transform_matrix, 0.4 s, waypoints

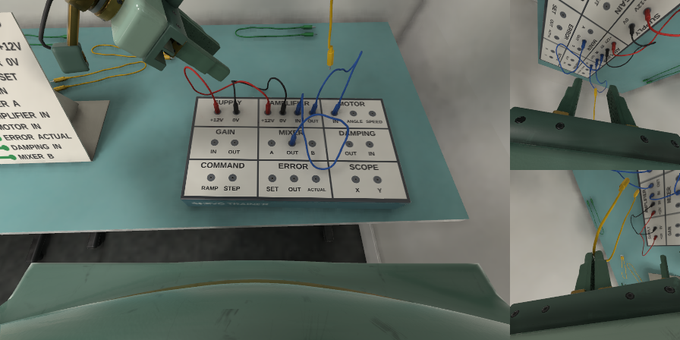R 505 -99 518, 61 0 -80, -79 14 -60, 2. L 439 56 285, 20 -58 -79, 95 33 0, 40. Base. Head 0 66. Camera 178 0 502, 40 0 -91, 0 -100 0
right matrix: -0.106 -0.788 0.606 0.505 -0.991 0.136 0.003 -0.099 -0.084 -0.600 -0.795 0.518; gripper: 0.002
left matrix: -0.257 0.945 0.201 0.439 0.745 0.326 -0.581 0.056 -0.615 0.000 -0.788 0.285; gripper: 0.040
base: 0.000 0.000 0.000
head: 0.001 1.154

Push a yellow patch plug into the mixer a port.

right matrix: 0.088 -0.753 0.652 0.457 -0.995 -0.038 0.091 -0.032 -0.044 -0.656 -0.753 0.544; gripper: 0.000
left matrix: -0.257 0.945 0.202 0.441 0.745 0.327 -0.582 0.049 -0.616 0.001 -0.788 0.284
base: 0.000 0.000 -0.001
